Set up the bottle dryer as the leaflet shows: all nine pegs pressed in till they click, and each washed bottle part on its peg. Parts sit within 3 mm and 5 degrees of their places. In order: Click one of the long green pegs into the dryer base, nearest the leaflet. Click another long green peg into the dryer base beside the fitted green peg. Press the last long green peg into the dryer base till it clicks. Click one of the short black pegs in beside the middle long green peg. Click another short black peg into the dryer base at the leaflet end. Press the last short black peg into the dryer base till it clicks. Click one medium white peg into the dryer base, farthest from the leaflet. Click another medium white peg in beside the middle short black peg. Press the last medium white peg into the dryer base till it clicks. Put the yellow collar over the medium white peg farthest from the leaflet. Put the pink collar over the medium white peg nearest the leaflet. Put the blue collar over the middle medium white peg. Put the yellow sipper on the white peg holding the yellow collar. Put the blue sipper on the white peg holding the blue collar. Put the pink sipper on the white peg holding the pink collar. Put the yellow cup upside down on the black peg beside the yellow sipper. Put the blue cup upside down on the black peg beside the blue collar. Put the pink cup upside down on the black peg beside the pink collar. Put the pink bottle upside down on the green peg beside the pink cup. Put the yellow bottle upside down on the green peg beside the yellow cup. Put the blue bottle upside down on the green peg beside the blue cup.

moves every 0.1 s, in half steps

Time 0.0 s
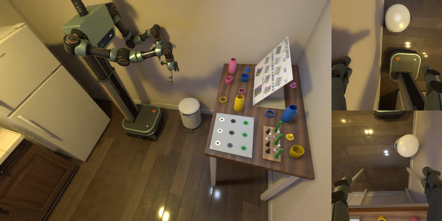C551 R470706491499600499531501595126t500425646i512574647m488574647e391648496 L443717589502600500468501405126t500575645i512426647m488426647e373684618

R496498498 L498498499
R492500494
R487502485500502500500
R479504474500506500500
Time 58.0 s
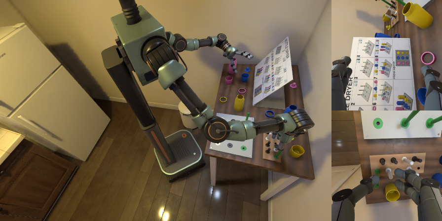C551 R596712342498599511531490594027t500478645i512522646m488522647e517643332 L590698479548542423455587520126t500575645i512426647m488426647e488647502

R531500459498500499500t500500501
R521498470t500499500
R513498477t500500499
hold
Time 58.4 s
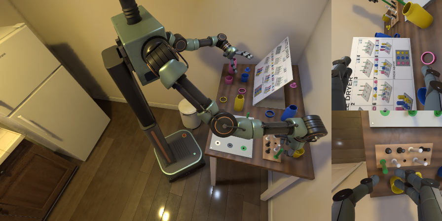C551 R601713334498599511531490595027t500477646i512522646m488521647e524640335 L590698479548542423455587520126t500575645i512426647m488426647e488647502

R499496497
hold
hold
R496504503
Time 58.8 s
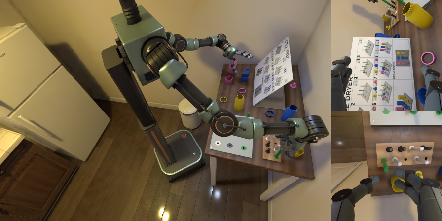C551 R602713334499599511531490595027t500478645i512522646m488521647e524640336 L590698479548542423455587520126t500575645i512426647m488426647e488647502

R495510502
R495516502
R496522500
R496528503
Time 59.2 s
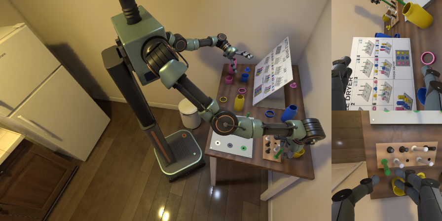C551 R602717334499599511531490595027t500478645i512522646m488521647e525641337 L590698479548542423455587520126t500575645i512426647m488426647e488647502

R496534503
R495538502
R496536503
R497528501
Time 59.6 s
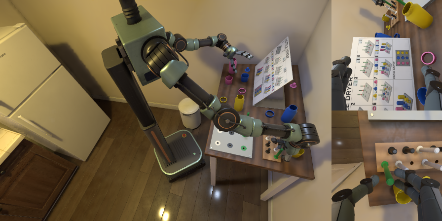C551 R602726334498599511531490595027t500478645i512522646m488521647e528642342 L590698479548542423455587520126t500575645i512426647m488426647e488647502

R496522503
R495516502
R496510500
R496504503
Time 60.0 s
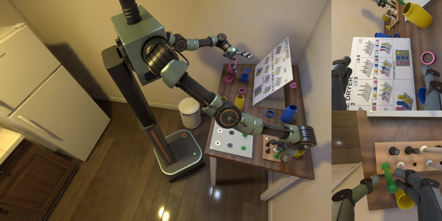C551 R601730334498599511531490595027t500478645i512522646m488521647e530642345 L590698479548542423455587520126t500575645i512426647m488426647e488647502

R496500503
hold
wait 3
R496494500
hold
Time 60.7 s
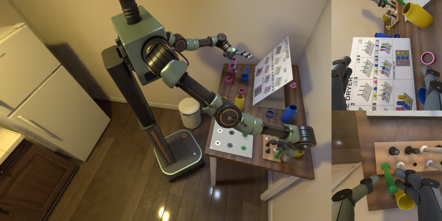C551 R601730334499599511531490595027t500478645i512522646m488521647e530642345 L590698479548542423455587520126t500575645i512426647m488426647e488647502

hold
hold
R496496505t500501500i500499500m500498500
Rt500507498i500495498m500494498
R496496505t500504500i500495500m500495500
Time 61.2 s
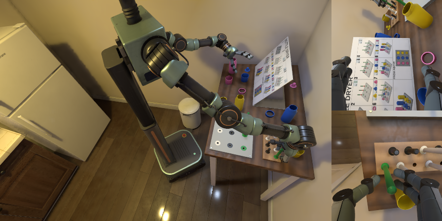C551 R601730334498599511531490595024t500479645i512521646m488520646e530642345 L590698479548542423455587520126t500575645i512426647m488426647e488647502

Rt500503501m500496501
Rt500502501i500497501m500497501
Rt500503501i500496501m500495500
Rt500505500i500496500m500494499
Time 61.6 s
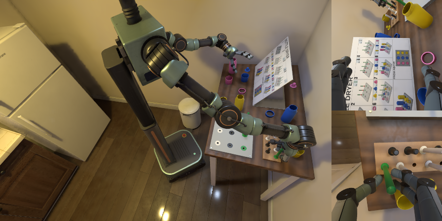C551 R601730334498599511531490595013t500484645i512515647m488514647e530642345 L590698479548542423455587520126t500575645i512426647m488426647e488647502

Rt500505500i500495500m500494500
Rt500505500i500494500m500495500
Rt500505500i500495500m500495500
Rt500499500i500500499m500495500
